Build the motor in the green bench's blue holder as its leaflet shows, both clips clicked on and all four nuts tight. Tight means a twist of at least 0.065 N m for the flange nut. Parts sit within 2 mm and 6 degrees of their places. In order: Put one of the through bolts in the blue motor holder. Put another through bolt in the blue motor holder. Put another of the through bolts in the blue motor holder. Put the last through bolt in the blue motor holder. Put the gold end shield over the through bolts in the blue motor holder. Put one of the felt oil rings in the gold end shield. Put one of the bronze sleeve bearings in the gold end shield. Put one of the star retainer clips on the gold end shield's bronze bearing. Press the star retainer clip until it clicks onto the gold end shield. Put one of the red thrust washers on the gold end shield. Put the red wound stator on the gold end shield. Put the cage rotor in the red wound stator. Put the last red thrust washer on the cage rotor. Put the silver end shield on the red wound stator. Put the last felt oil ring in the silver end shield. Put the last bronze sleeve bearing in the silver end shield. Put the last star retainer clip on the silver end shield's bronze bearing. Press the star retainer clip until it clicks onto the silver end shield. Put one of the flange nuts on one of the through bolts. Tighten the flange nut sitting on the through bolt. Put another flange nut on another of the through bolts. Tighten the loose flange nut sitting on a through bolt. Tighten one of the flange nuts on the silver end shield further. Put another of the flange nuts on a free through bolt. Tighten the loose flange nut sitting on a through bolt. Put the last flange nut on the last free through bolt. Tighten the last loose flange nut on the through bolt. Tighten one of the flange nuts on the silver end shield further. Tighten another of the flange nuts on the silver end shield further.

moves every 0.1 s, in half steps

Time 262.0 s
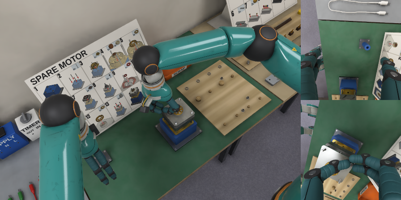C556 R498662348510599498412510547000t500490630i512505628m488510631e564614365 L450650307500600500444500583126t500576646i512426647m488426647e469609237

R496500504510590498500e500492494
R496500504511610499500
R497500506511614499500e503488497
R499500507511616499500
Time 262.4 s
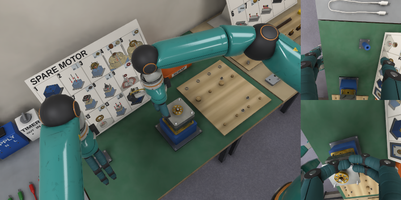C556 R497662349510599498474504596000t500491629i512504628m488510631e564612364 L450650307500600500444500583126t500576646i512426647m488426647e469609237

R499500507510616498500e501486496
R500500506510614498500
R502500507513614498500
R505500507513614498500e507482498
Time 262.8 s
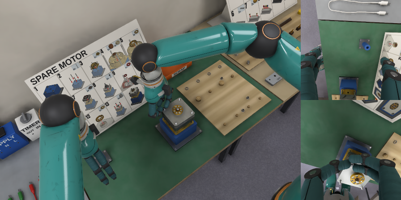C556 R497662350510599498556496583000t500491629i512504628m488510631e564610363 L450650307500600500444500583126t500576646i512426647m488426647e469609237

R504500504510600498500t500503498m500495497
R501500501503520500500t500501499m500498499
R497500497493434502500t500499500i500501500m500501500
R497500495489394501500t500498500i500502500m500502500
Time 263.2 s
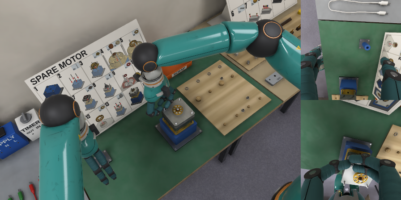C556 R497662350510599498553496585000t500491629i512505628m488510631e565609364 L450650307500600500444500583126t500576646i512426647m488426647e469609237

R497500495489386501500t500496500i500504500m500504500e496510499
R498500493487384502500m500502500
R500500494487384502500
R503502494490386502500i500503501e499512504
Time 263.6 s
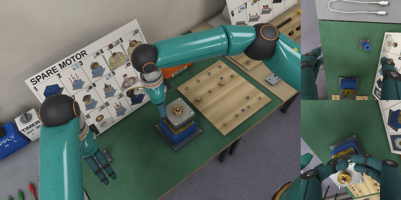C556 R497662349510599498470505595006t500487629i512508628m488513631e564612364 L450650307500600500444500583126t500576646i512426647m488426647e469609237

R503500494490386502500i500503501
R503498494487386502500i500503501m500499499e497508503
R504500496489392501500i500502501
R503500497494432500500i500502501
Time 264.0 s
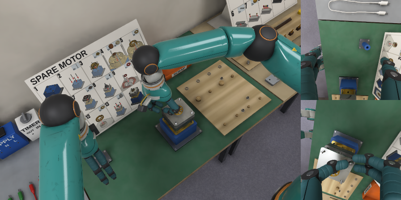C556 R498662348510599498411510544007t500487629i512511630m488512631e564614365 L450650307500600500444500583126t500576646i512426647m488426647e469609237

R501500499497476500500i500501501
R500500500
hold
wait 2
R500500500500496500500
